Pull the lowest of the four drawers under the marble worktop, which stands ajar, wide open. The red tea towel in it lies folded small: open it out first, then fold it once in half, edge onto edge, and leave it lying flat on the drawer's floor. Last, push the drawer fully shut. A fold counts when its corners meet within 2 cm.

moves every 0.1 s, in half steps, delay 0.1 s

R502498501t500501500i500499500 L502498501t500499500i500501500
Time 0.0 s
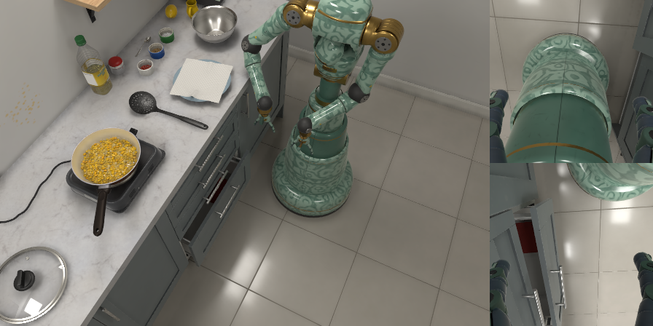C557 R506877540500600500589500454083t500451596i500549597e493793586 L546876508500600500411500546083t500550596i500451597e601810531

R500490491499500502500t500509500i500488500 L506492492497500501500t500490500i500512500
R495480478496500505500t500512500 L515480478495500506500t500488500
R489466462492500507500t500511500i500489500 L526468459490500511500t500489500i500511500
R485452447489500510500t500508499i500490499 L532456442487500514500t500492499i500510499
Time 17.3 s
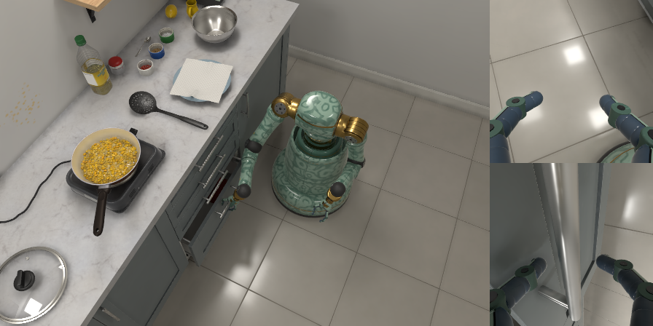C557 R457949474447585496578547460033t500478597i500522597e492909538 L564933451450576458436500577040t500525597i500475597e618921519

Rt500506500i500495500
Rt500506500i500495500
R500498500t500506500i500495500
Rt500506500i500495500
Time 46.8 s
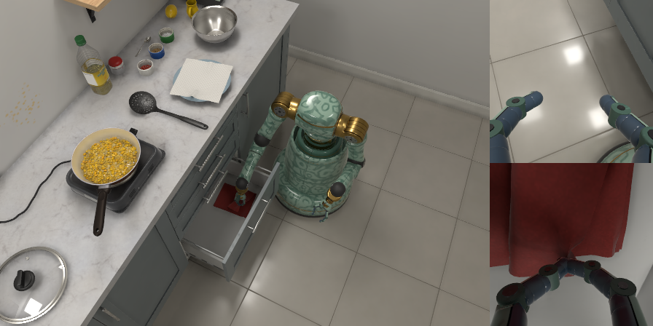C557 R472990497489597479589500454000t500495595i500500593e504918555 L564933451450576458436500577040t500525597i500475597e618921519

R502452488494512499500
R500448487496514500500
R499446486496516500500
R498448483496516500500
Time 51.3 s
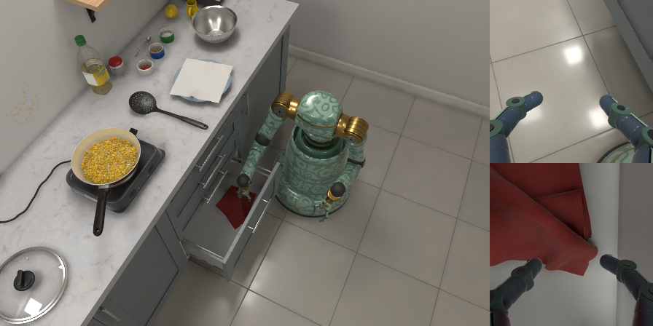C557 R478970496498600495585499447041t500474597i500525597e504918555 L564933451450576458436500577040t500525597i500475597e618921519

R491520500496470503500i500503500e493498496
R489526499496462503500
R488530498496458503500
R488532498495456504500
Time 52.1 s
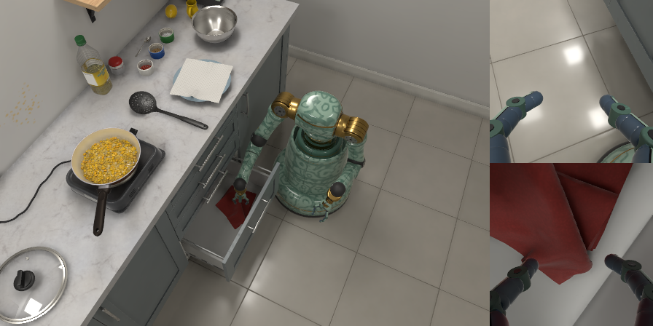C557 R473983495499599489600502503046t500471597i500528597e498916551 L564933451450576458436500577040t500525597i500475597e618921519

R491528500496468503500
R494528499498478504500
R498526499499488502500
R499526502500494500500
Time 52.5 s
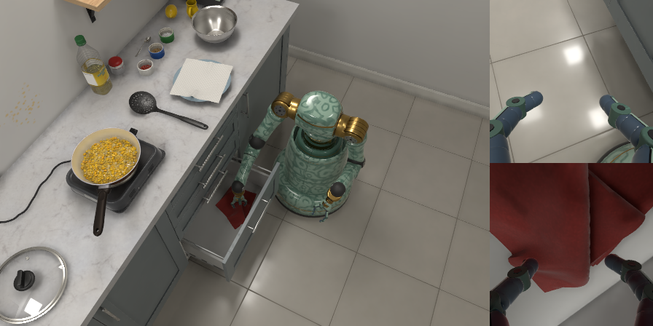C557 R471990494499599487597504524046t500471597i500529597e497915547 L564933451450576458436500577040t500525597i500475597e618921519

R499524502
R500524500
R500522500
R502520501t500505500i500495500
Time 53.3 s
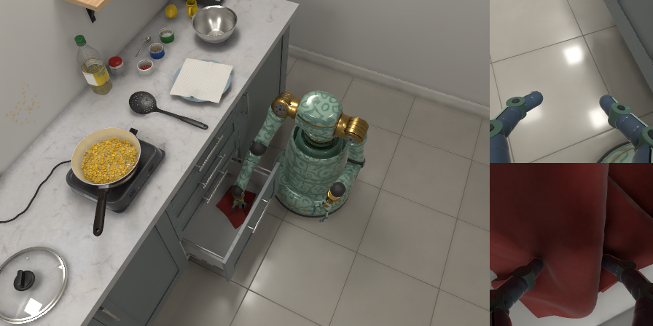C557 R471998494500599487597504525037t500476597i500524597e499913538 L564933451450576458436500577040t500525597i500475597e618921519

Rt500505500i500495500
Rt500506500i500495500
Rt500506500i500495500
Rt500506500i500495500
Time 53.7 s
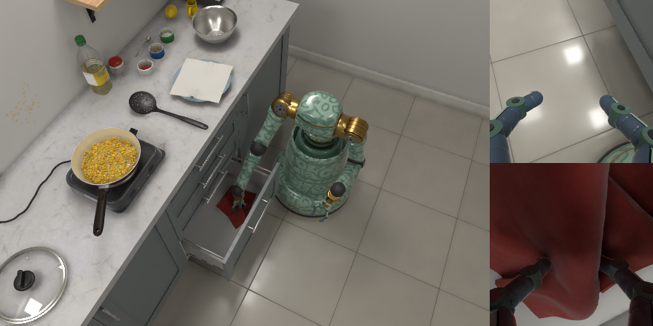C557 R471998494500599487597504525025t500482597i500519597e499913538 L564933451450576458436500577040t500525597i500475597e618921519

Rt500506500i500495500
Rt500506500i500495500
Rt500506500i500495500
Rt500506500i500495500
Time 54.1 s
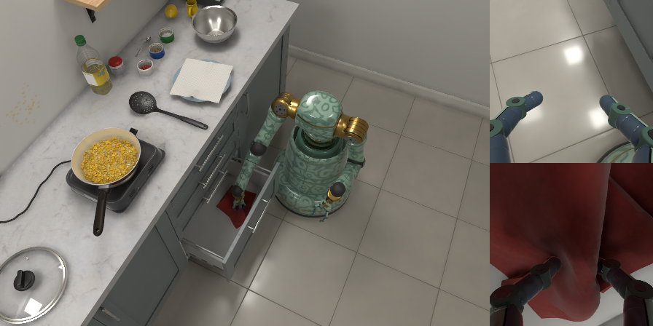C557 R471998494500599487597504525013t500489597i500513597e499913538 L564933451450576458436500577040t500525597i500475597e618921519

Rt500506500i500495500
Rt500506500i500495500
Rt500506500i500495500
Rt500506500i500494500
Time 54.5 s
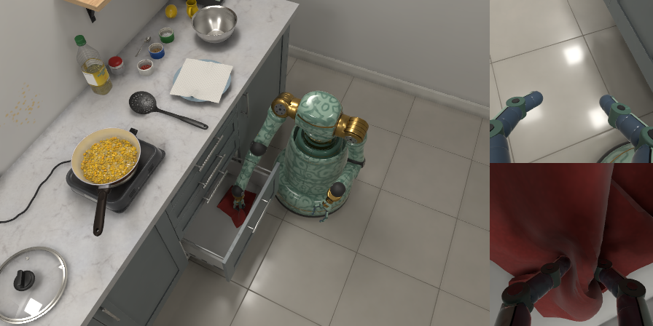C557 R471998494500599487597504525002t500496597i500509597e499913538 L564933451450576458436500577040t500525597i500475597e618921519

Rt500506499i500493499
Ri500492499
Rt500505498i500491498
Rt500513493i500484492
Rt500521487i500473482
Rt500527480i500466472
Ri500466473
R502494501
R503482499
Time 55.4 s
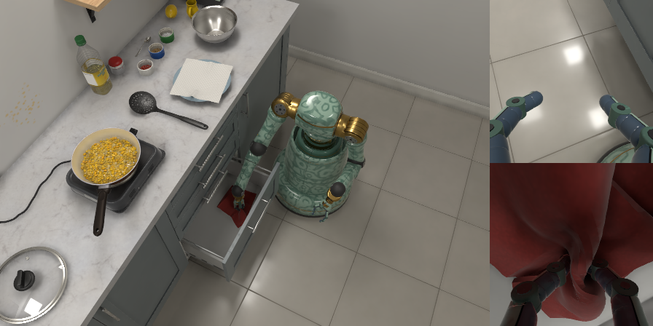C557 R471998494500599487597504525000t500497598i500508598e499913538 L564933451450576458436500577040t500525597i500475597e618921519

R504470500
R504462500
R505458498
R505458498
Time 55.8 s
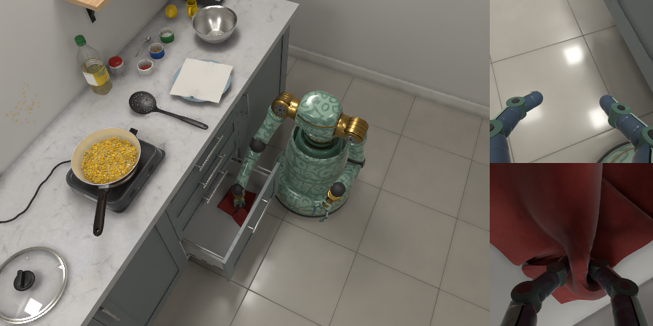C557 R472992494500599487597504525000t500497598i500508598e498915546 L564933451450576458436500577040t500525597i500475597e618921519

R504460500
R504466500
R504472500
R503484499
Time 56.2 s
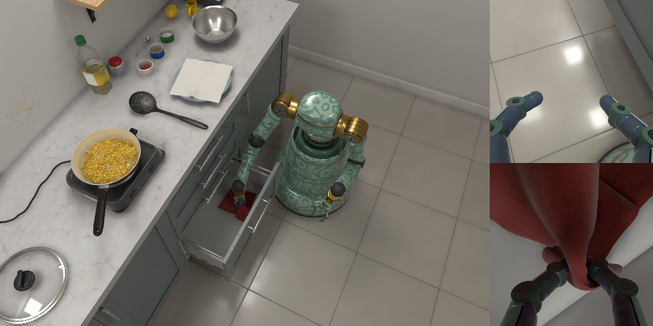C557 R473984493500599487597504525000t500497598i500508598e496915551 L564933451450576458436500577040t500525597i500475597e618921519

R502494501
hold
hold
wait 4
R499492497498508499500
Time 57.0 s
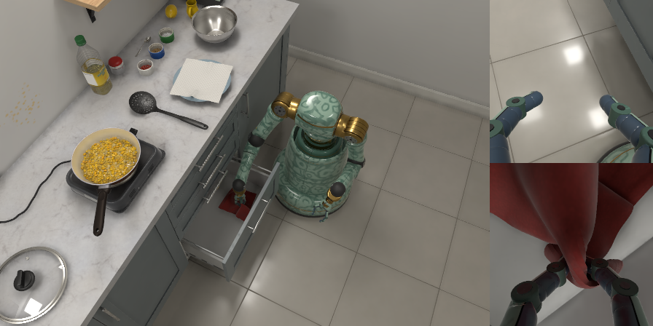C557 R473983493500599487597504525000t500497598i500508598e496915552 L564933451450576458436500577040t500525597i500475597e618921519

R497484496496518498500
R496476495496530500500e512506504
R493468492496540500500
R493464492494546499500
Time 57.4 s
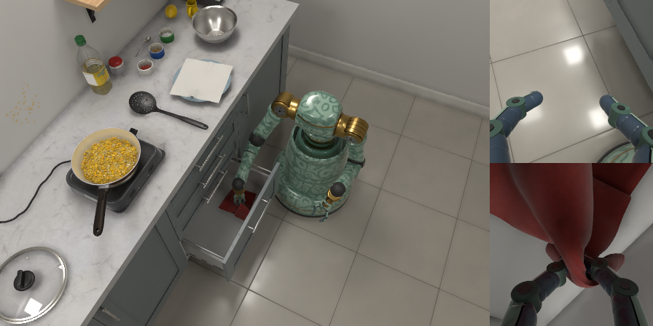C557 R472979492497599485600503504000t500497598i500508598e498915553 L564933451450576458436500577040t500525597i500475597e618921519

R493462492494550499500
R494460490495552497500
R492460489495552497500
R491458486492550498500
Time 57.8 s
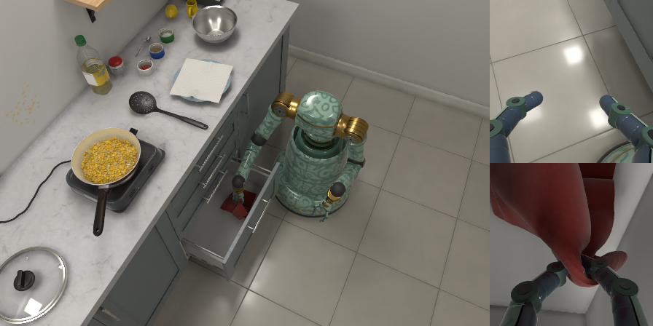C557 R470970490493598482594501466000t500497598i500508598e500916553 L564933451450576458436500577040t500525597i500475597e618921519

R492456485491550500500
R491454482492550498500
R492452477492552498500e518506471
R492450476492552498500e520504467
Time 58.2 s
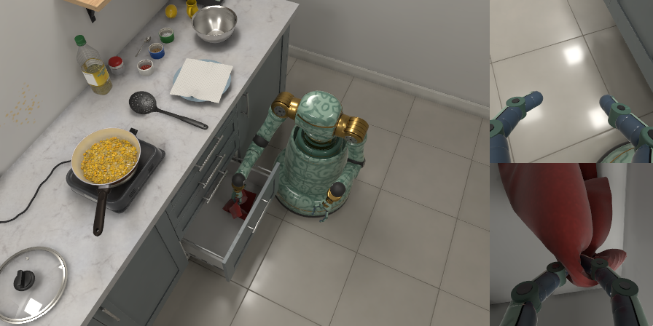C557 R468961486487597480575497433000t500497598i500507598e503918550 L564934451450576458436500577040t500525597i500475597e618921519

R492450476491550500500t500526481
R492450477491550500500
R492450477490550497500
R494452477490550497500
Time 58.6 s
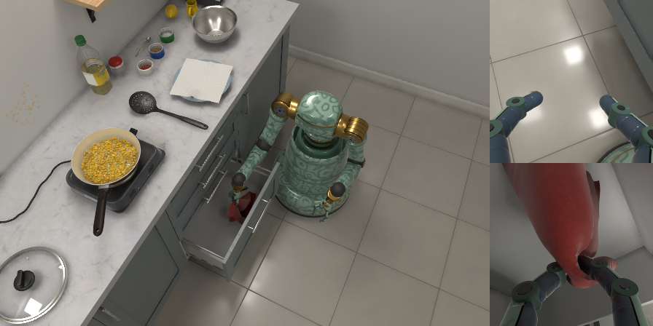C557 R466950480480596480544491411000t500497598i500507598e506918543 L564933451450576458436500577040t500525597i500475597e618921519

R499456477489550499500
R501458476489550499500i500467474
R503462477489550499500
R504462475488550501500
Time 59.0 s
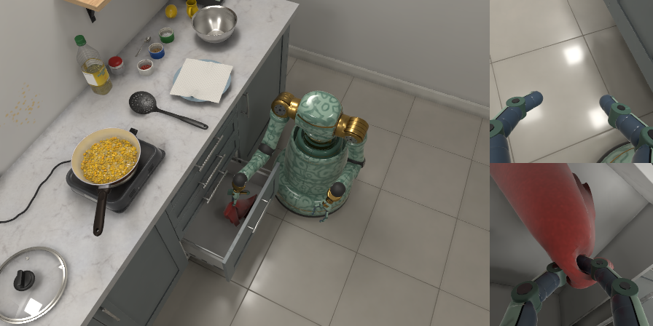C557 R466942475474595481508483402000t500497598i500507598e510917535 L564933451450576458436500577040t500525597i500475597e618921519

R504462475488550501500
R505464478489550499500
R505464478489548499500
R504466480489544499500
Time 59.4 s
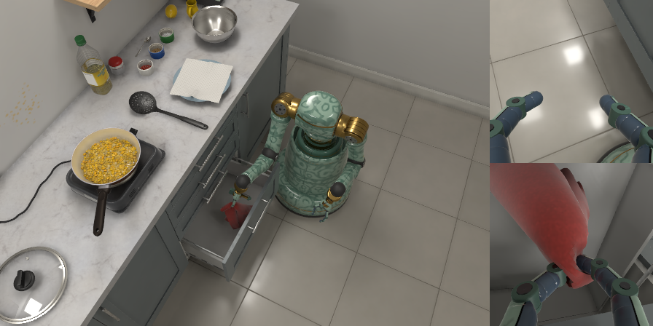C557 R467934470468593484472475407000t500497598i500507598e514914526 L564933451450576458436500577040t500525597i500475597e618921519

R503472481491538500500
R502480488493526501500
R501486494496516500500
hold
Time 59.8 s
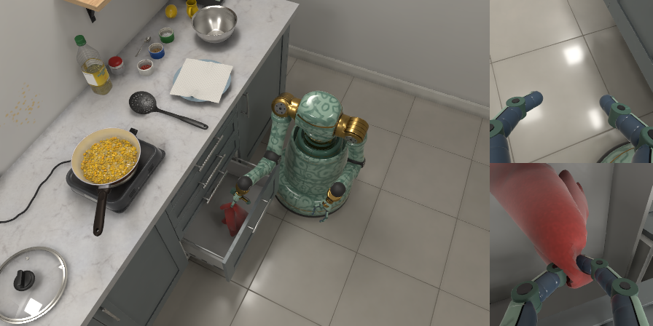C557 R467929467465593487453470417000t500497598i500507598e515912521 L564933451450576458436500577040t500525597i500475597e618921519

hold
hold
hold
hold
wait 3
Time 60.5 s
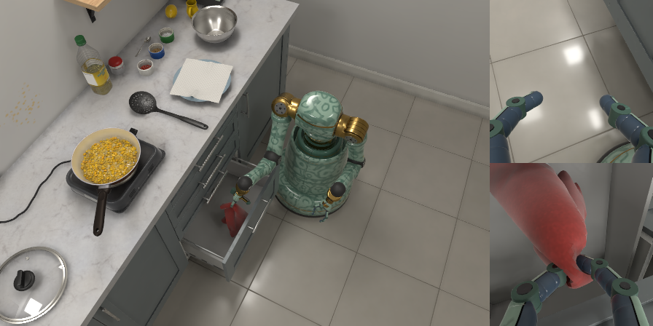C557 R467929467465593487452470417000t500497598i500507598e515912521 L564933451450576458436500577040t500525597i500475597e618921519

hold
R500496500 L500496500
R500490500e505490496 L500490500e496494498
R502482501e505482496 L502484501e495488502
R502476501e500474500 L501478503e495480502
R502472501499502502500e499468502 L499472502e496474500
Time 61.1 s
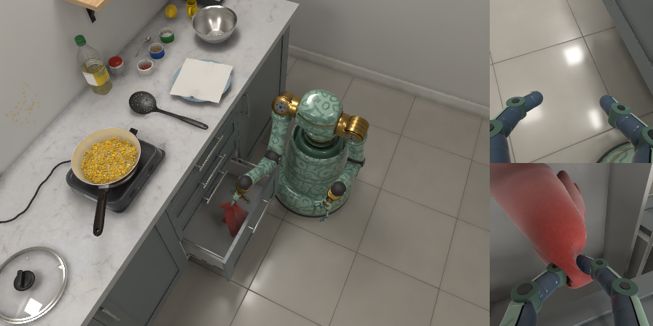C557 R467926466465593487452470417000t500497598i500507598e516908520 L565930451450576458436500577040t500525597i500475597e617919520

R499466502e499462502 L499466502e496468500
R499460502e497454501 L500460500e493464501
R499452502e497450501 L500454500e493460501
R502448501e497448501 L500448500499500502500e494458499
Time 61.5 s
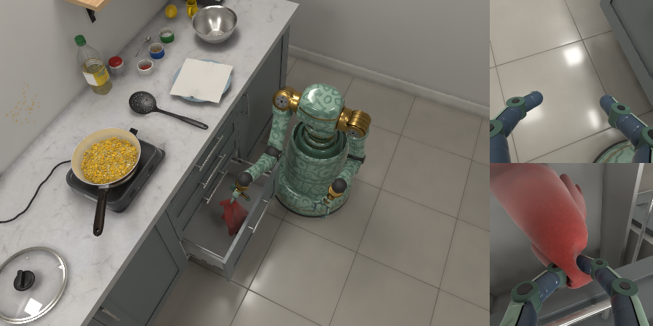C557 R467917466464592486452469418000t500497598i500507598e516899521 L564922451450576458436500577040t500525597i500475597e616911520

R502446501e496448500 L502446501e495458497
R499450502e497448501 L501452503e496458498
R499452502498500499500e498448499 L499454502e496458498
R502456501e499450502 L499456502e496458498
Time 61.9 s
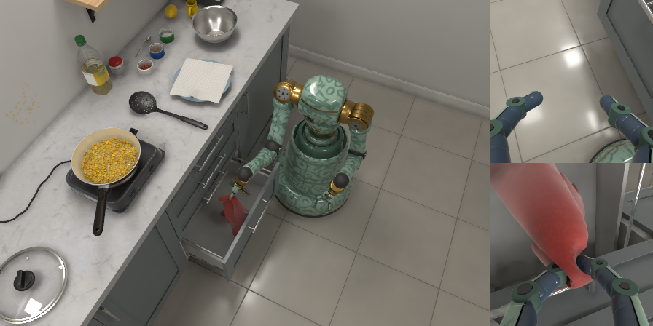C557 R467906466464592486452469418000t500497598i500507598e515888522 L564911451450576458436500577040t500525597i500475597e615901520

R502458501e499450502 L502458501e496458500
R501456503e499450502 L502458501e496458500
R501456503e497450501 L499456502e496458498
R502458501e497450501 L499458502e496458498
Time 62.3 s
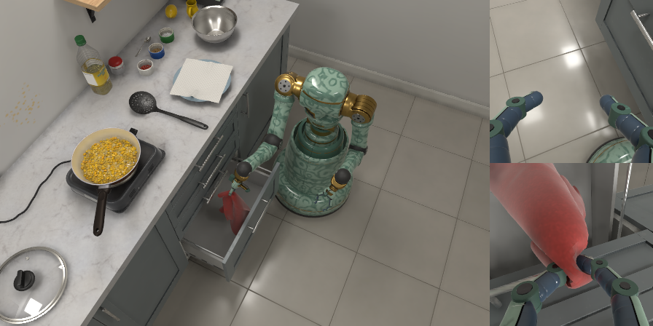C557 R467897466465592486452469418000t500497598i500507598e515877522 L564902451450576458436500577040t500525597i500475597e615892520

R502458501e497450501 L502458501e496458500
R500458500e499450502 L502458501e496458500
R499456502e498450499 L499456502e496458498
R501456503e498450499 L499456502e496458498
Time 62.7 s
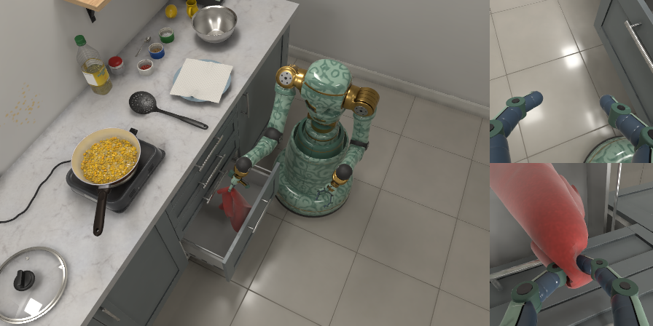C557 R467888466465592486452469418000t500497598i500507598e515867523 L564893451450576458436500577040t500525597i500475597e614883521

R501458503e499450502 L502458501e498458499
R502456501e497450501 L502456501e498458499
R502456501e497450501 L502456501e496458498
R501458503e498450499 L499458502e496458500
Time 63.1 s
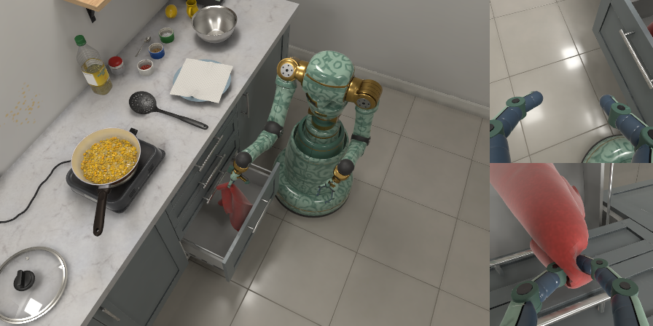C557 R467879466465592486452469418000t500497598i500507598e515856523 L564883451450576458436500577040t500525597i500475597e614874521

R501460503e499450502 L499460502e497458501
R501456503e498450499 L502456501e496458498
R501456503e498450499 L502456501e496458498
R502458501e497450501 L501458503e496458498
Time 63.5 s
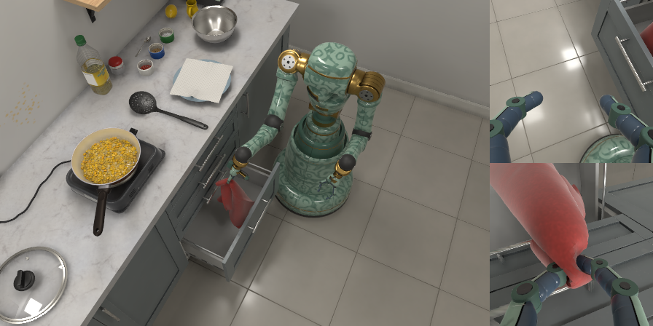C557 R467870466465592486452469418000t500497598i500507598e515846524 L564875451450576458436500577040t500525597i500475597e614865521

R502456501e496450500 L501458503e496458498
R501458503e498450499 L500458500e496458498
R499456502e498448499 L500456500e496458498
R501458503e498450499 L501458503e496458498
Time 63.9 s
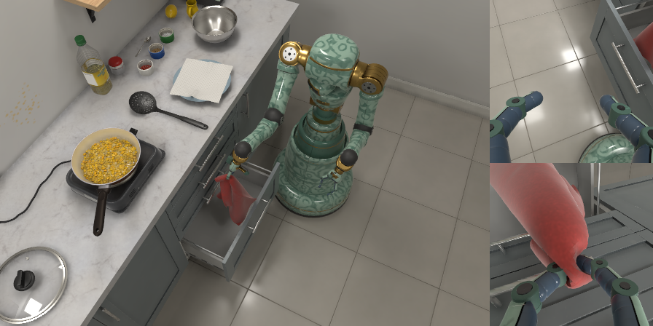C557 R467861466465592486452469418000t500497598i500507598e515836524 L564866451450576458436500577040t500525597i500475597e613855521

R501458503e497450501 L501460503e496458498
R501458503e496450500 L502458501e496458498
R502458501e496450498 L502458501e496458498
R502458501e498450499 L501458503e496458498
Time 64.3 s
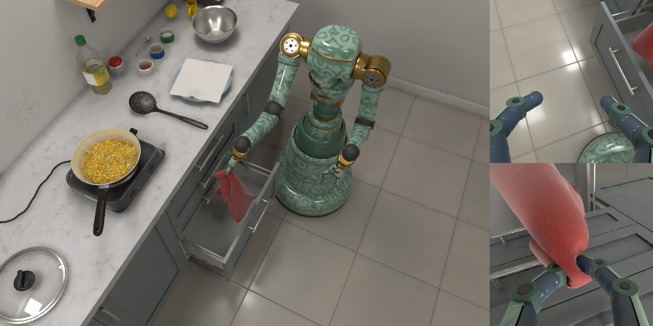C557 R467853466465592486452469418000t500497598i500507598e515826525 L564857451450576458436500577040t500525597i500475597e613846522

R501456503e498450499 L501458503e496458498
R501456503e496450498 L501458503e496458498
R501458503e496450498 L502458501e495458497
R501458503e496450498 L502456501e495458497
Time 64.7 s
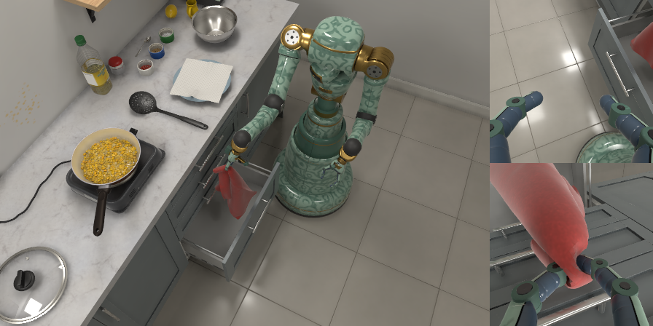C557 R467844466465592486452469418000t500497598i500507598e515816525 L564848451450576458436500577040t500525597i500475597e612837522

R501458503e496450498 L499458502e496458498
R502458501e496450498 L499460502501500498500e496458498
R502460501502500501500e496450498 L501460503e496458498
R501464503e496452498 L501462503e497458501
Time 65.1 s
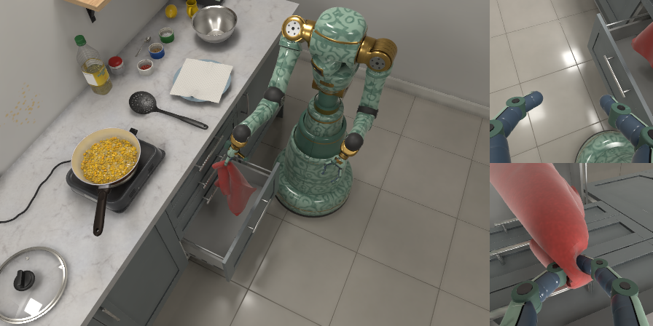C557 R467835466464592486452469418000t500497598i500507598e515805526 L564839451450576458436500577040t500525597i500475597e612828522

R501468503e497454501 L502468501e496458503
R503474504e497462501 L502476501e496466503
R501482503e498474499 L501484503e497478501
R501488503e496486498 L501488503e496490500
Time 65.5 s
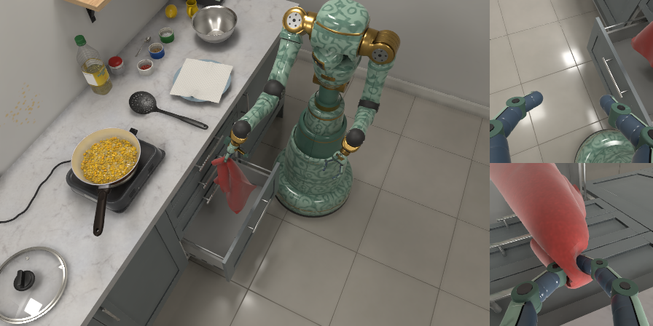C557 R467830466464592487452470418000t500497598i500507598e514798526 L564834451450576458436500577040t500525597i500475597e612821523

Re496492498
hold
hold
hold
hold
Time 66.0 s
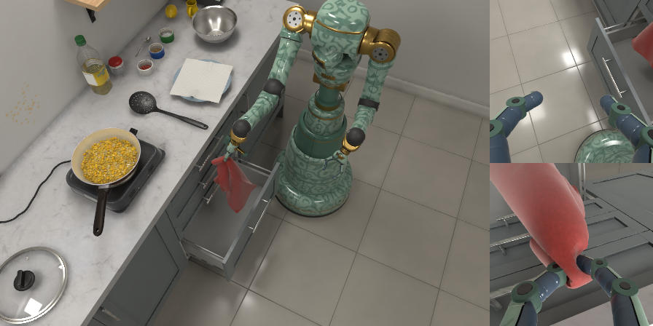C557 R467829466464593487452470418000t500497598i500507598e514797526 L564834451450576458436500577040t500525597i500475597e611820524

R501492503 L499492502
R501482503e497482496 L500482500e494486499
R501470503e496464498 L502470501e493470501
R501458503e496452500 L501460503e493458501
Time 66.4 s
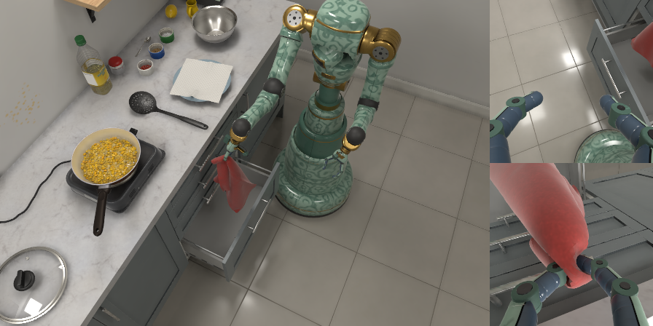C557 R467826466464592487452470418000t500497598i500507598e514794526 L564830451450576458436500577040t500525597i500475597e610817524

R501450503e496448498 L501450503e491456500
R502444501e496448498 L502444501e490456497
R504448502e496450498 L502450501e495458497
R501454503e498452499 L501456503e496458498
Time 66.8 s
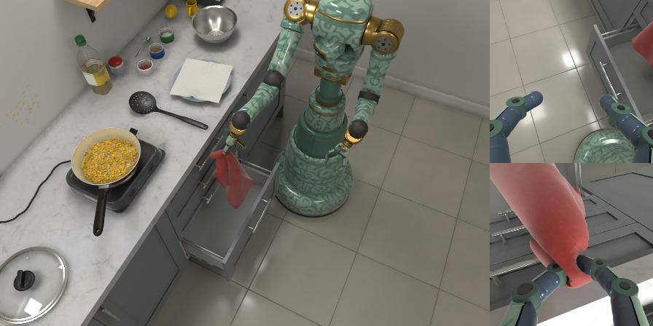C557 R467815466464592487452470418000t500497598i500507598e514784527 L564819451450576458436500577040t500525597i500475597e609808524

R501458503e498452499 L501458503e496458500
R501456503e496452498 L502458501e496458500
R501456503e496452498 L502458501e496458498
R504458502e498452499 L501458503e496458498
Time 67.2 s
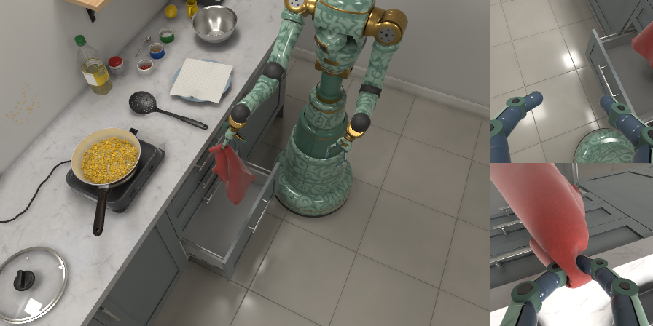C557 R467806466464592487452470418000t500497598i500507598e513774527 L565810451450576458436500577040t500525597i500475597e608799524

R504458502e498452499 L501458503e496458500
R501456503e498452499 L501458503e496458500
R501456503e496452498 L499458502e495458497
R501458503e496452498 L499458502e494458499
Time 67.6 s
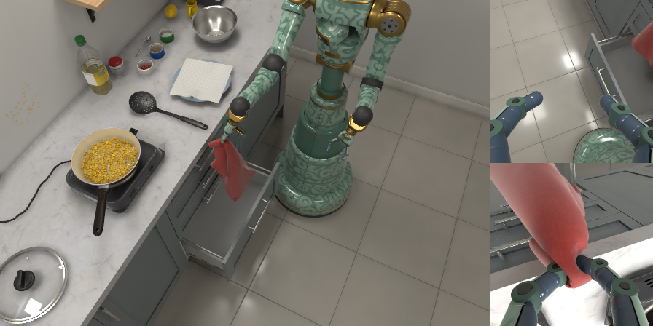C557 R467797466464592487452470418000t500497598i500507598e513764527 L564801451450576458436500577040t500525597i500475597e608789524

R501460503e498452499 L502460501e496458500
R503464504e498454499 L504464502e497458501
R503472504e498456499 L501472503e496460503
R501484503e496472498 L501484503e495476502
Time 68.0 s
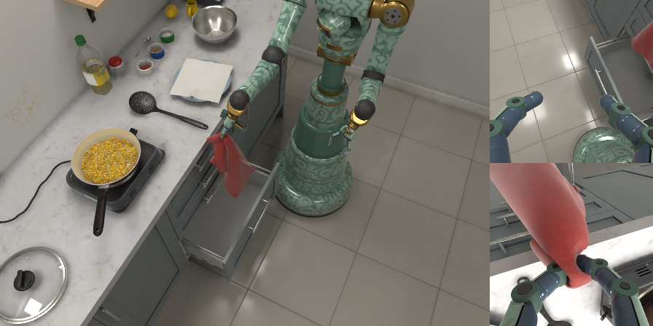C557 R467790466464592487452470418000t500497598i500507598e513755527 L564794451450576458436500577040t500525597i500475597e607780525

hold
hold
hold
hold
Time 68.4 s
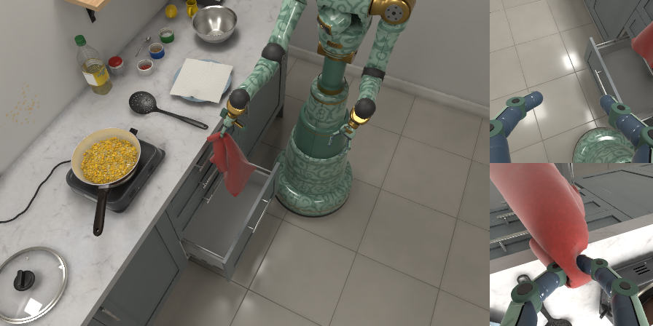C557 R467790466464593487452470418000t500497598i500507598e513754527 L564794451450576458436500577040t500525597i500475597e607780526

hold
hold
hold
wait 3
Re506494492
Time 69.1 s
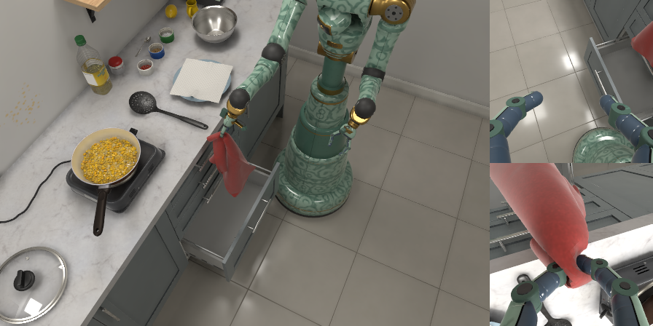C557 R467789466464593487452470418000t500497598i500507598e513754527 L564794451450576458436500577040t500525597i500475597e607780526

Re520494483
Re530490477
Re532486474
Re529482475
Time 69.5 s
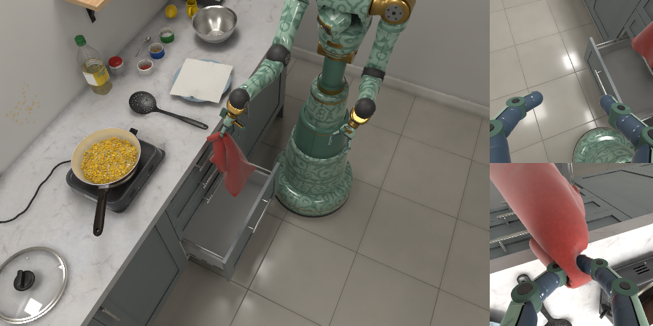C557 R467789466464593487452470418000t500497598i500507598e519753524 L564793451450576458436500577040t500525597i500475597e607780526

Re526480476
Re525476475
Re522474475
R501496503e519470476
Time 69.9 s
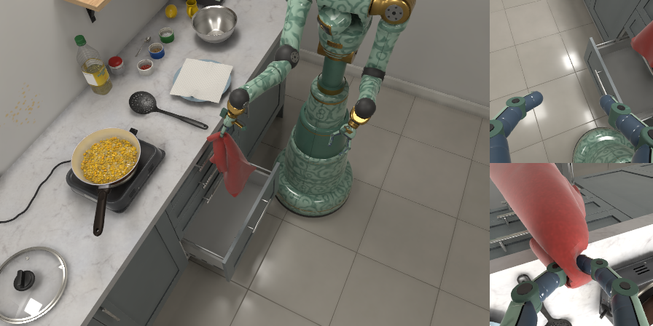C557 R467790466465593487452470418000t500497598i500507598e525749519 L564794451450576458436500577040t500525597i500475597e607780526

Re514468478
Re510468481
Re508466481
Re505466482
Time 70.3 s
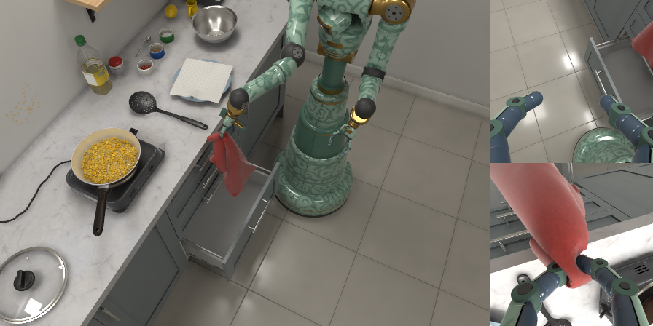C557 R467789466464592487452470418000t500497598i500507598e529742514 L564793451450576458436500577040t500525597i500475597e607780526

R503498504
hold
hold
hold
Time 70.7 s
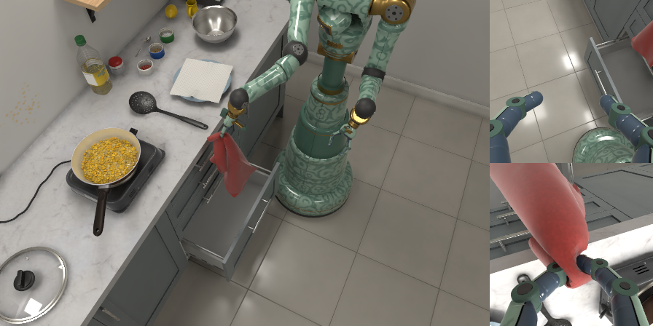C557 R467789466464592487452470418000t500497598i500507598e530740513 L564794451450576458436500577040t500525597i500475597e607780526

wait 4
R498496504
R492490507499504497500
R485484510500510496500
R477478513500516496500e470496505
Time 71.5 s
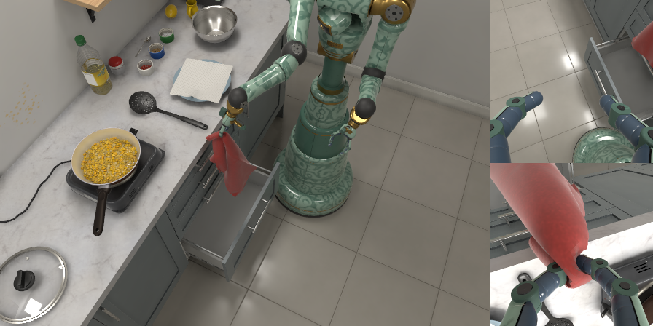C557 R465788467465593488449471419000t500497598i500507598e528739513 L564794451450576458436500577040t500525597i500475597e607780526

R472474515500520496500e462498507
R466468521498524495500e458494507
R461460522497530492500e449488511
R459452526497534492500e441486514
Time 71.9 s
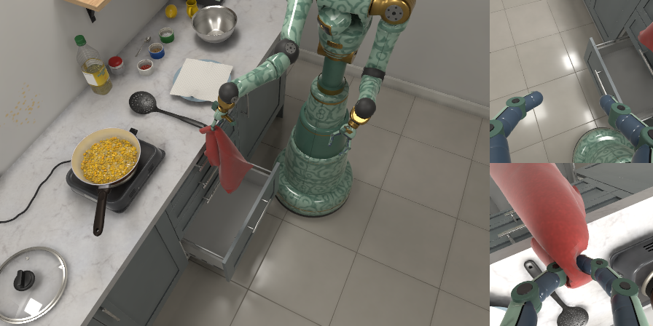C557 R458781470468595493434473430000t500497598i500507598e520738514 L564793451450576458436500577040t500525597i500475597e607780526

R460448529497538489500e439482517
R464446530495542488500e438478519
R470448532493546487500e441478521
R476448533491550486500e448480522
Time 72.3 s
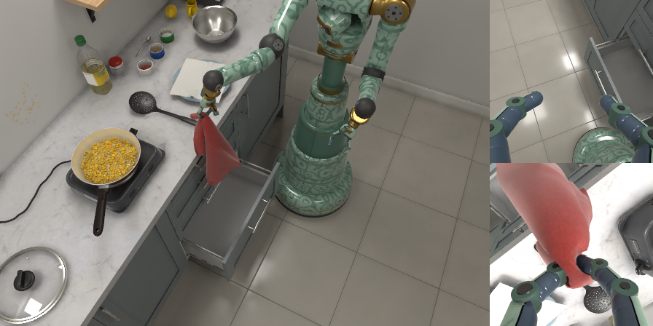C557 R449770476475597499413477456000t500497598i500507598e508734518 L564793451450576458436500577040t500525597i500475597e607780526

R483448527489552487500e449482523
R488444510488550489500e450462521
R492442494491542491500e453430516
R499446486492530494500e461418509
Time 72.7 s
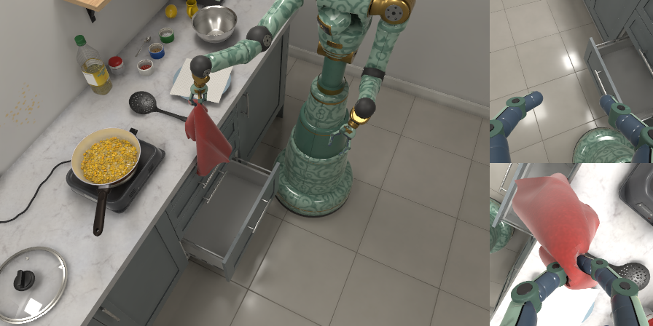C557 R446759477483599500402483491000t500497598i500507598e497726522 L564793451450576458436500577040t500525597i500475597e607780526

R502460488495520497500e474418507
R506472492496514498500e486414506 Le497502496
R510476498496510498500e493418505 Le496502495
R520466497495512497500e504442502
